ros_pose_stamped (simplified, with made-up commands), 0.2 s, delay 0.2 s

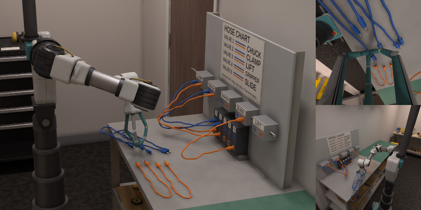R 401 -72 42, 6 -27 -96, 67 -71 24, 3, tips 0 -4 199, 11 5 197, -5 3 198. Base. Camera -143 -2156 1025, 27 90 -34, 96 -29 1
pose: {position: {x: 0.4006, y: -0.0722, z: 0.0424}, orientation: {x: 0.924, y: 0.358, z: -0.021, w: 0.136}}
gripper: {position: 0.0025}
thumb: {thumb_x: 0.0000, thumb_y: -0.0045, thumb_z: 0.1988}
index: {index_x: 0.0110, index_y: 0.0052, index_z: 0.1971}
middle: {middle_x: -0.0053, middle_y: 0.0034, middle_z: 0.1983}
base: {forward: 0.0000, left: 0.0000, turn_left: 0.000}

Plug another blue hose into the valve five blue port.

pose: {position: {x: 0.4402, y: -0.0874, z: 0.1378}, orientation: {x: 0.914, y: 0.382, z: -0.019, w: 0.138}}
gripper: {position: 0.0000}
thumb: {thumb_x: 0.0000, thumb_y: -0.0009, thumb_z: 0.1975}
index: {index_x: -0.0040, index_y: -0.0018, index_z: 0.1911}
middle: {middle_x: -0.0004, middle_y: 0.0006, middle_z: 0.1959}
base: {forward: 0.0000, left: 0.0001, turn_left: 0.000}
